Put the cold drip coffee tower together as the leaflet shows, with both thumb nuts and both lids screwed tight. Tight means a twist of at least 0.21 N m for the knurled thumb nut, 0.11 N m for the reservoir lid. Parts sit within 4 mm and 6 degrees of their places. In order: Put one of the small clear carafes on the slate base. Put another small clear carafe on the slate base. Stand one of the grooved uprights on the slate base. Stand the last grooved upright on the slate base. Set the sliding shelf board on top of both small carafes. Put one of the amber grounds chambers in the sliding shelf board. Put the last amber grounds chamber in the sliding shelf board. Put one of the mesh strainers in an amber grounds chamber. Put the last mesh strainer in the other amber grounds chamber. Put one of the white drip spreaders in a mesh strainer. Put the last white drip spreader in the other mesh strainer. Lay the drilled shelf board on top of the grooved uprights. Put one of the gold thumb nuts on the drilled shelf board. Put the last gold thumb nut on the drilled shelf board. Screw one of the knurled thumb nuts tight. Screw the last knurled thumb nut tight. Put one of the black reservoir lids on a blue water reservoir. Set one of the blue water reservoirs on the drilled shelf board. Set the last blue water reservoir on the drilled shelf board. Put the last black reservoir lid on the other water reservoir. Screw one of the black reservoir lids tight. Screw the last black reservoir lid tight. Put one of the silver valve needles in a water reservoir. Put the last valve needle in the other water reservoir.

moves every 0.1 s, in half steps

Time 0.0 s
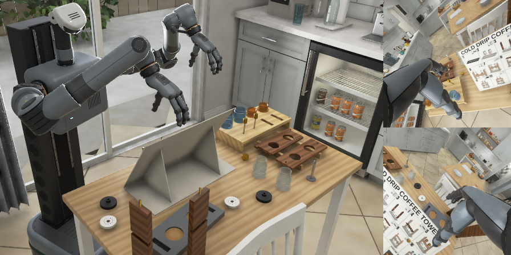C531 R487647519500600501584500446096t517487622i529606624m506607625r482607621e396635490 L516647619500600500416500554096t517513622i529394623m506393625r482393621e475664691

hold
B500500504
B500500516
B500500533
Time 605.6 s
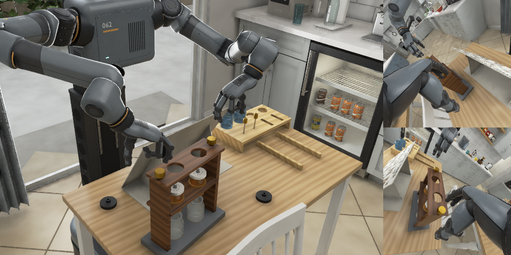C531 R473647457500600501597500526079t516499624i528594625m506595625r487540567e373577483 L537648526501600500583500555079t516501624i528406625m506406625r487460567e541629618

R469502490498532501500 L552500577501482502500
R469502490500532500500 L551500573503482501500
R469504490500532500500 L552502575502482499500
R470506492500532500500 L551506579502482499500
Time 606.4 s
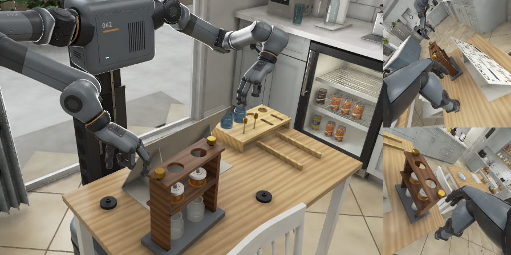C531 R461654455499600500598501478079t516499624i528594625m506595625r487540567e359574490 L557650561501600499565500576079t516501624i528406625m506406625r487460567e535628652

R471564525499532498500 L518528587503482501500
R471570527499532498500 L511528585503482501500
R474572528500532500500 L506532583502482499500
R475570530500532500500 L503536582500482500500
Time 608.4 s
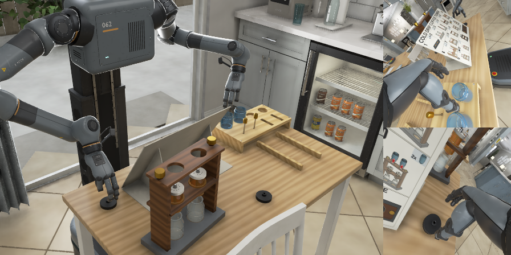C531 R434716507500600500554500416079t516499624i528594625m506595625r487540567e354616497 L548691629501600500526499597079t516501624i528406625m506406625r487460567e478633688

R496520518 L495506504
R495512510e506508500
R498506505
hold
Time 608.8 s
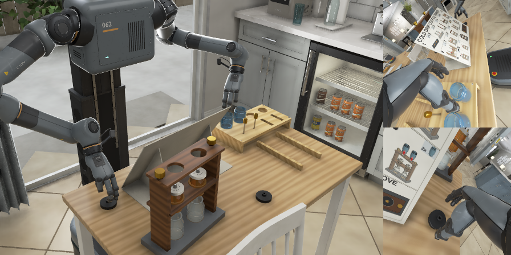C531 R433719510500600500554500416079t516499624i528594625m506595625r487540567e355619497 L547692629501600500525499597079t516501624i528406625m506406625r487460567e476633688

hold
R500500500
Le503512503
R499506498 L500504500
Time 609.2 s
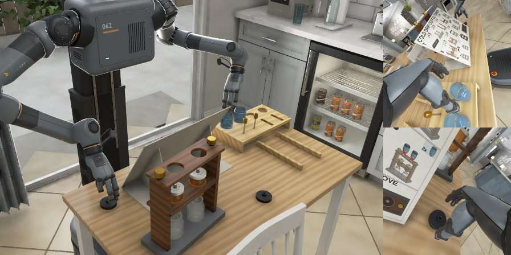C531 R434720510500600500554500416079t516499624i528594625m506595625r487540567e354620497 L547693629501600500525499597079t516501624i528406625m506406625r487460567e477634688

R499510498 L500510500
R500512500 L501518497501500502500
R500518500 L501528497
R500524500 L502536499
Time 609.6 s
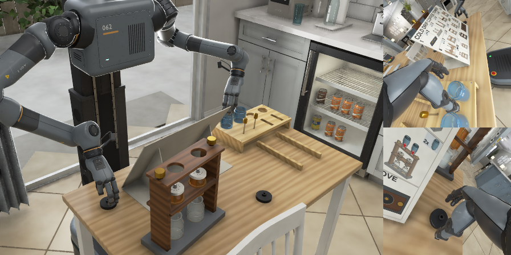C531 R433723510500600500554500416079t516499624i528594625m506595625r487540567e355622498 L547697629500600501525499597079t516501624i528406625m506406625r487460567e477636688

R498528501 L500540500
R497526499 L500536500
R500524500 L500532500
R500520500 L500528500
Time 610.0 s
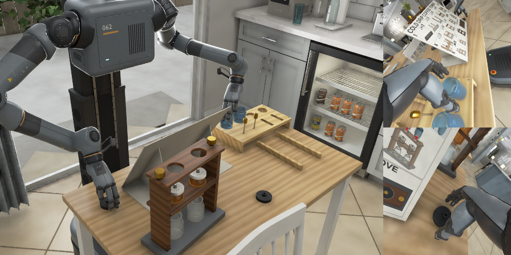C531 R433728510500600500554500416079t516499624i528594625m506595625r487540567e356625499 L547705629500600501525499597079t516501624i528406625m506406625r487460567e478638686

R498516501 L500522500
R500512500 L499516498
R500508500 L499510498
R500504500 L500506500
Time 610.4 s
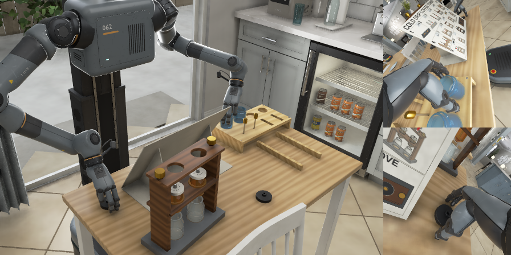C531 R433731510500600500554500416079t516499624i528594625m506595625r487540567e356627499 L547708629500600501525499597079t516501624i528406625m506406625r487460567e478639685

L500502500
hold
hold
Rt500504500i500495500m500495500 L496500501t501498500i500504500m500505500
L494500500
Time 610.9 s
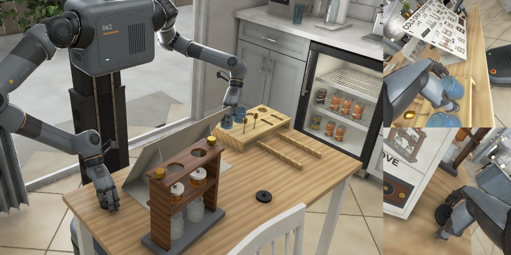C531 R433731510500600500554500416075t517501624i528592625m506592625r487540567e356627499 L547708629500600501525499597075t517500624i528408625m506408625r487460567e478639685

Rt500504500i500495500m500495500 Lt500498500i500504500m500505500
Rt500504500i500495500m500495500 Lt500498500i500504500m500505500
Rt500504500i499495500m500495500 Li500504500m500505500
Rt500504500i500495500m500495500 Lt500498500i500504500m500505500
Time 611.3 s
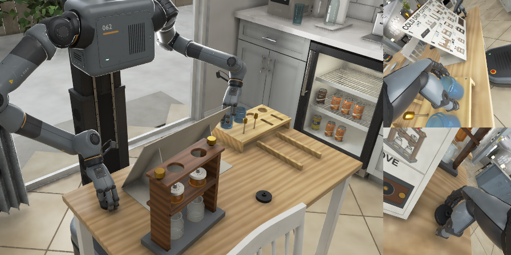C531 R433731510500600500554500416064t517506624i527586625m506586625r487540567e356627499 L547708629500600501525499597067t517498624i527413625m506414625r487460567e478639685

Rt500504500i500495500m500495500 Lt500498500i500504500m500505500
Rt500504500i500495500m500495500 Li500504500m500505500
Rt500504500i500495500m500495500 Lt500498500i500504500m500505500
Rt500504500i500495500m500495500 Li500504500m500505500
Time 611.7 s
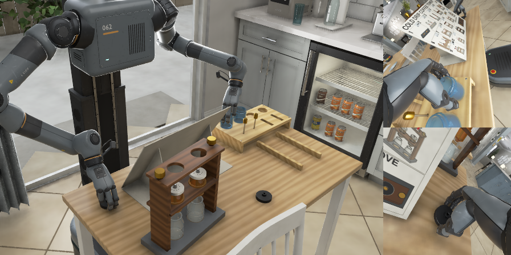C531 R433731510500600500554500416055t517509624i527580625m506581625r487540567e356627499 L547708629500600501525499597060t517495624i527418625m506420625r487460567e478639685

Rt500499500i500495500m500499500 Lt500498500i500504500m500501500
Rt500505500i500498500m500498499 Li500505500
Rt501512499i500497499m500495498r500500497 Lt500498500i500505500
Rt501518498i500495499m500493498 Lt500498500i500500499
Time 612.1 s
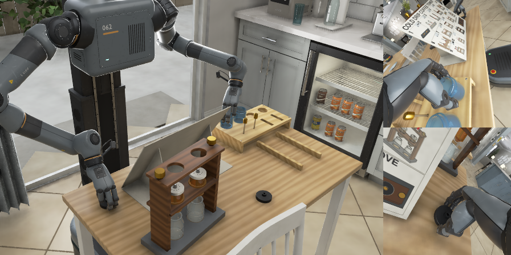C531 R433731510500600500554500416053t517510624i526579624m506580624r487540565e356627499 L547708629500600501525499597056t517494624i526422625m506420625r487460567e478639685

Ri500494500r500500497 Lt500498500i500499500
Rt501517498i499491499m500490498r500500497 Lt500498500i500499500
Ri499490499r500500497 Lt500497499
Rr500500497
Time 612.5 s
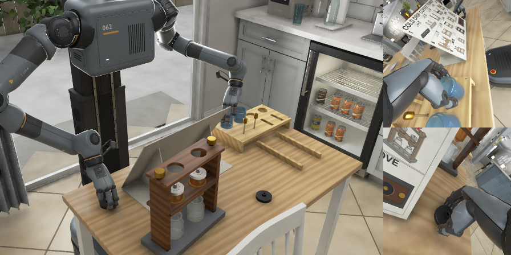C531 R433731510500600500554500416051t517511623i526579625m506579624r487540561e356627499 L547708629500600501525499597054t517491624i527420625m506420625r487460567e478639685

Rr500500497 Lt500496500
Lt499494500
Rr500501498 Lt500497500i500501500m500502499
Lt500492500i500505500m500505499r500500498
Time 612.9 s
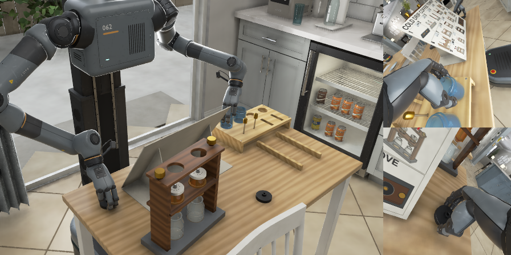C531 R433731510500600500554500416051t517511623i526579625m506579624r487541558e356627499 L547708629500600501525499597052t517489624i527420625m506420625r487460567e478639685

L500498500t501487499i499508499m500508498r500500497
R500498500m500491499r500501499 Lt501484498i499509499m500509498
R500496500 L500494500t501483498i499509499m500509498r500500497
R499490498 L500490500r500500497
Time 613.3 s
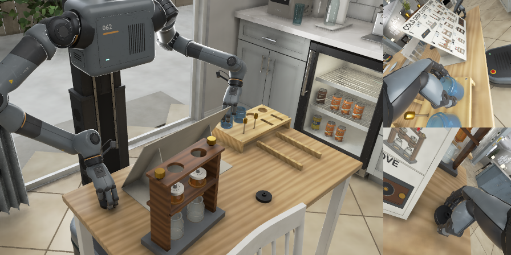C531 R433730510500600500554500416051t517511623i526579625m506579625r487542557e356627499 L547707629500600501525499597050t517488624i526422625m506421624r487460563e477639685

R499484498 L498484501r500500497
R501480497e499484492 L498480501r500500497
R501476497 L500474500
R501472497 L500468500r500499497
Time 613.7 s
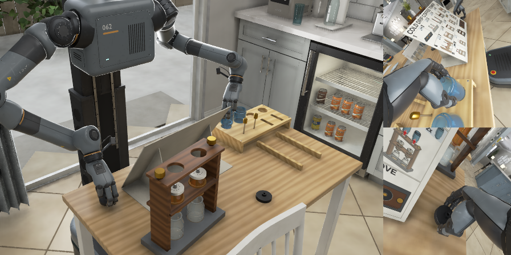C531 R433725509500600500554500416051t517511623i526579625m506579625r487542557e356624498 L547703629500600501525499597050t517488624i526422625m506421624r487460560e477637686

R501470497 L500464500
R502472499 L500464500
R501474497 L500468500r500499499
R501478497 L501474502
